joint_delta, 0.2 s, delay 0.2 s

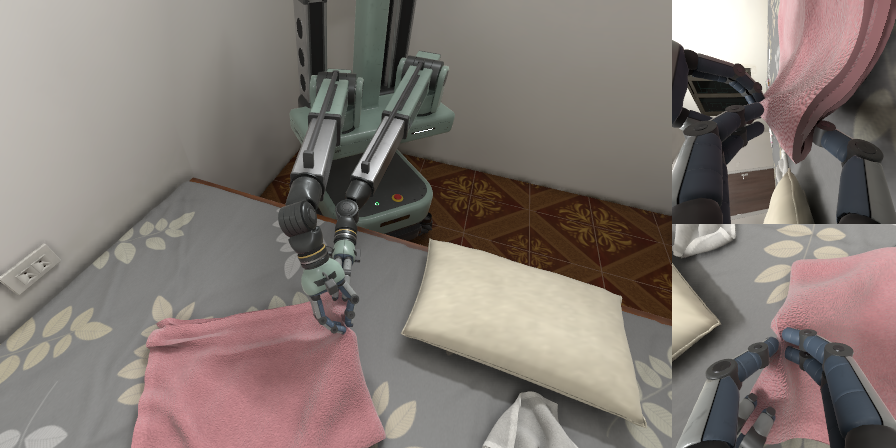R joints 30 94 240 27 -67 51, 768 -463 116, 60 14 -79, 10 -99 -10, 3, tips 0 -14 146, 12 6 147, -12 6 147. L joints -49 78 248 -91 -20 95, 694 -433 81, 87 -46 -19, -16 9 -98, 41, tips 0 29 144, 12 -29 146, -12 -29 146. Torso joints 193. Camera 1068 -612 775, -63 28 -73, 39 92 1

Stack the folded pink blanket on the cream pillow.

R506490504528494452497t500509496i500493497m500494498 L497485498345485651493t500496501i500503500m500503500
